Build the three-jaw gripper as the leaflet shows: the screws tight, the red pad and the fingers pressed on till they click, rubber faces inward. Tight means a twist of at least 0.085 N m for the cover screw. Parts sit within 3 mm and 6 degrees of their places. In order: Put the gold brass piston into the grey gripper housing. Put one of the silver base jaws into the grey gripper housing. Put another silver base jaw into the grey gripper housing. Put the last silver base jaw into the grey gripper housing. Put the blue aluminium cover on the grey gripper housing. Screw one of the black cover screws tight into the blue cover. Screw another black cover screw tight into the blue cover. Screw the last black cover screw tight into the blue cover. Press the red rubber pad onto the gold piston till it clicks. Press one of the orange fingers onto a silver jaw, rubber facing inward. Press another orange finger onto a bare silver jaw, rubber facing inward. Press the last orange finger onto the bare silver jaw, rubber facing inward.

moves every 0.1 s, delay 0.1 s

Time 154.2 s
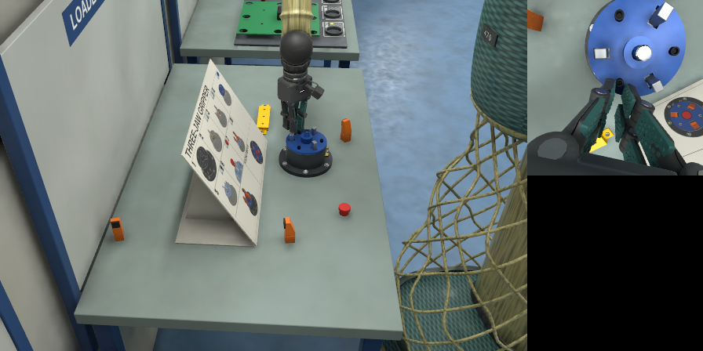C539 R521712567500600500423500436013e531552629

R510500492
R510500500
R502500510e506502514
R494499514
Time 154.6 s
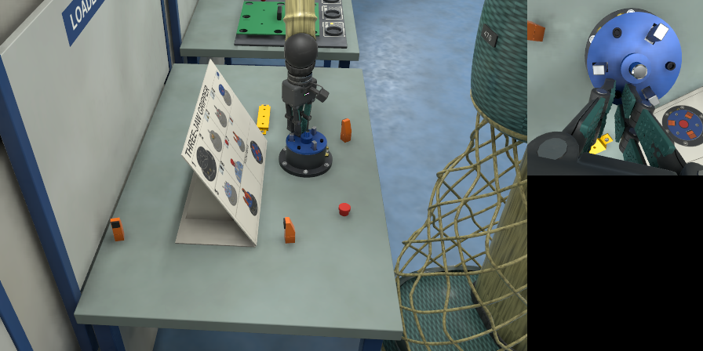C539 R524712564500600501423500436013e530553628

R493500510
R494501503
R497501499
hold
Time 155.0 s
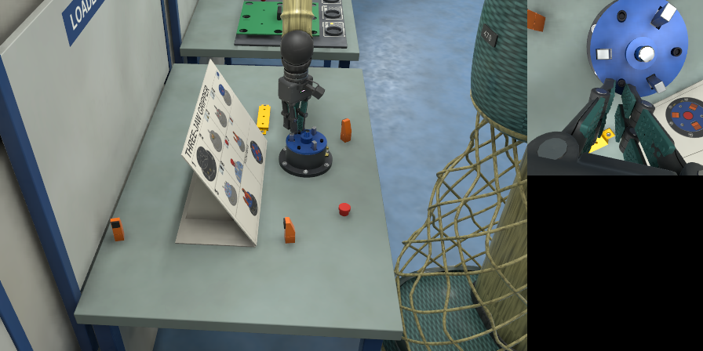C539 R521712567500600500423500436012e531553630

hold
R501500495500481500500
R502500490500461500500
R501499489500455500500
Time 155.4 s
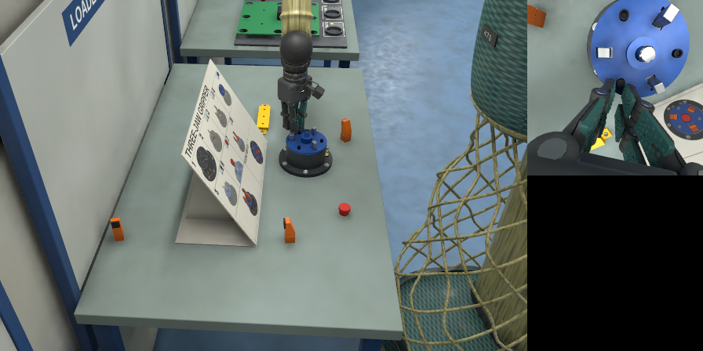C539 R521713567500600500431500428012e530552628

R500499492500458500488
R499499496500474500500
R499500499500491500500
hold
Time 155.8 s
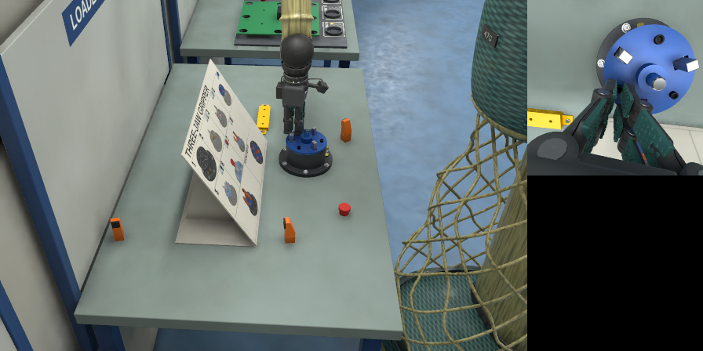C539 R521713563500600500481500402008e528548618

R500500501500504500500
R501500503500520500500e503506514
R502500505501536500500
R503500505500544500500e506512526
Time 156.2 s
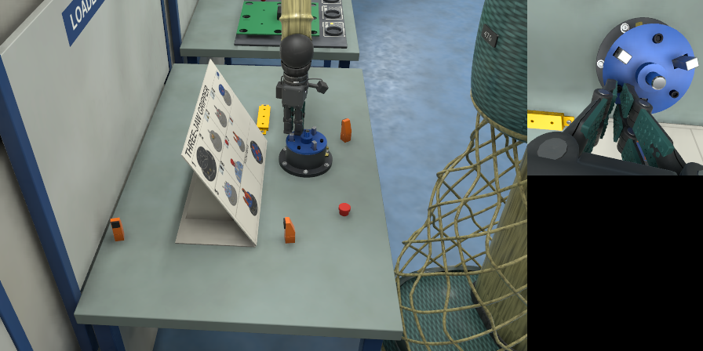C539 R521713564500600500476500403008e528549620

R504500505500545500500e506513527
R504500504501545500500e506513525
R505500502501542500500
R503500501500526500500
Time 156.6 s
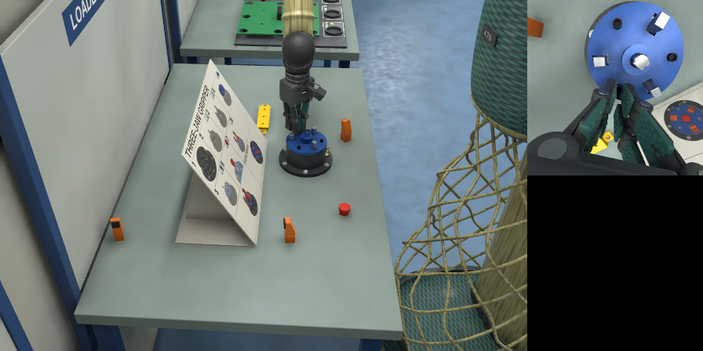C539 R523712566500600500417500444009e531554631

R501500500500508500500
R500500499500501500500
hold
R500500499500504500500
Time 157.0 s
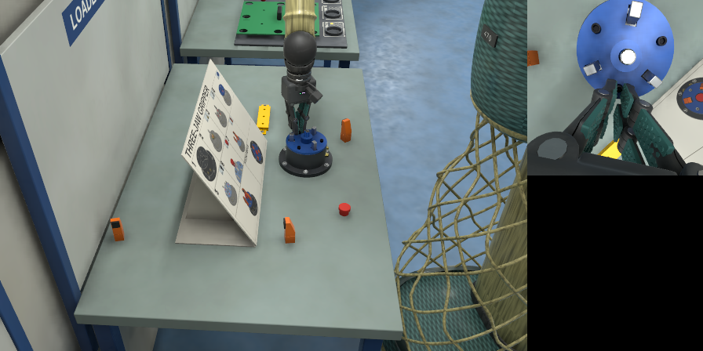C539 R524712566500600500406500465008e532556634

R503500500500521500500
R505500500500536501500
R503500500500527500500
R501500500500510499500
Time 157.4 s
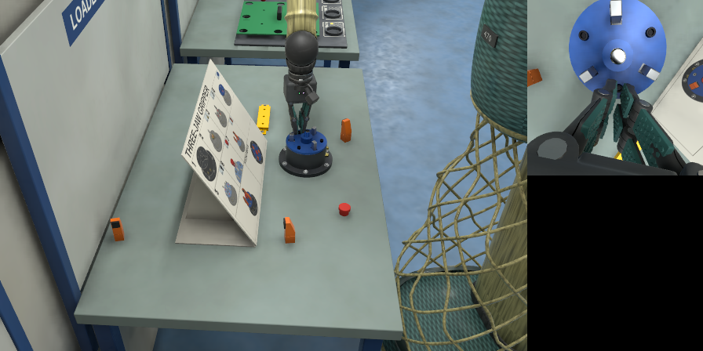C539 R525712567500600500400500494009e533558638

hold
hold
R500500499500501501515
R500500499500501501506
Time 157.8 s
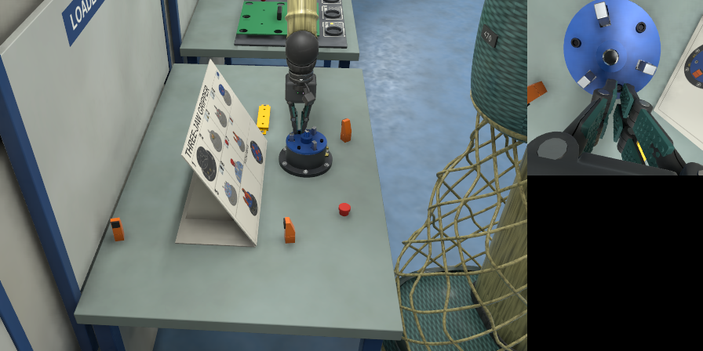C539 R525712567501600500400501502008e533559639

R500500499500500500500
hold
R500498500
R500489500
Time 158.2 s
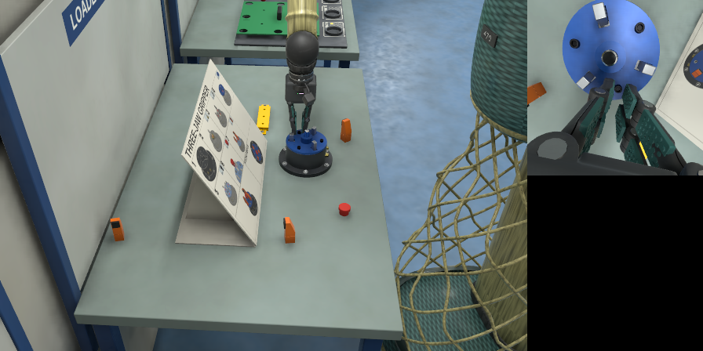C539 R525713566500600500400500503015e533559639

R501479498500500500540
R504476490498503500540e509487507
R507479480496507501540e506494506
R512487468494511502540e499503500
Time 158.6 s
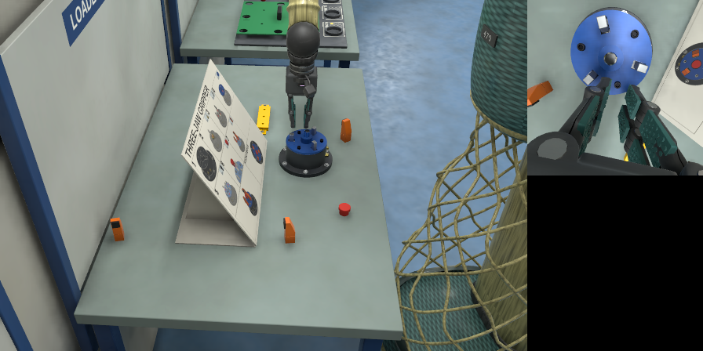C539 R526705565500600499400500505033e536554641

R514494458492515502526e493513496
R516498453491516502500e490523496
R517499452491517503500
R518501452491517503500
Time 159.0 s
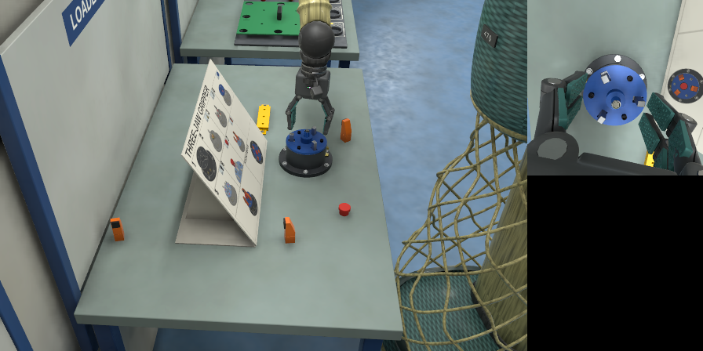C539 R532701548496599489403499525080e534559639

R518503452490517504500
R517506452490516505500
R517510452491516505500
R517513452491516505500e483558477
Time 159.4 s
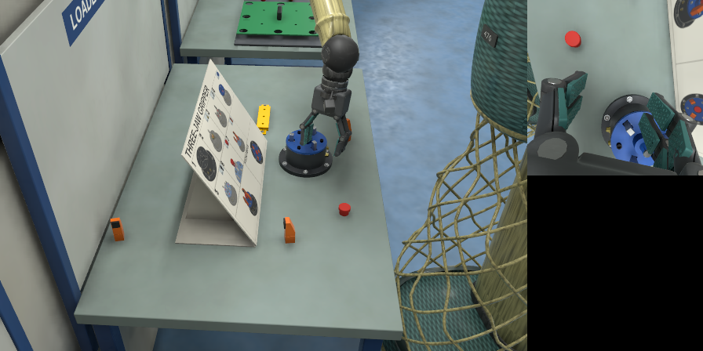C539 R539702527486597478413498549080e527575634

R517515452491517506500
R516517453492516507500
R515520458493515506500
R511524471494510504500
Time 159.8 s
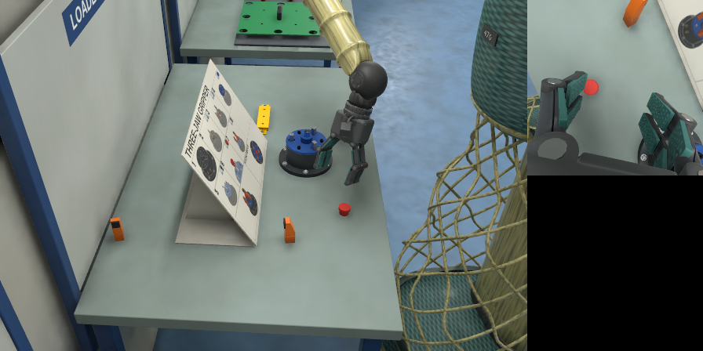C539 R547709507472592472428499569080e519599620

R506525486497505503500
R502516496
R501506499
hold
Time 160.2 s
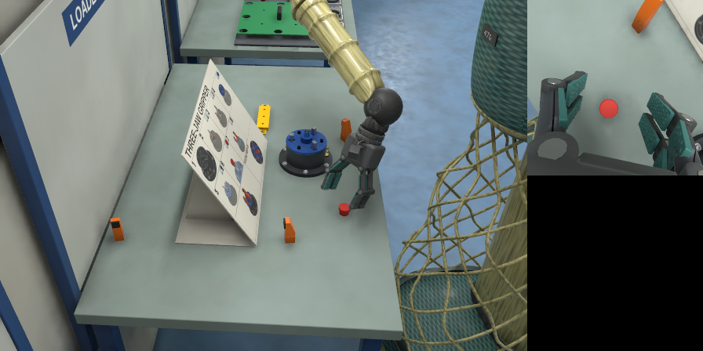C539 R550718499466589471435500576080e518615612

hold
hold
hold
R500500501
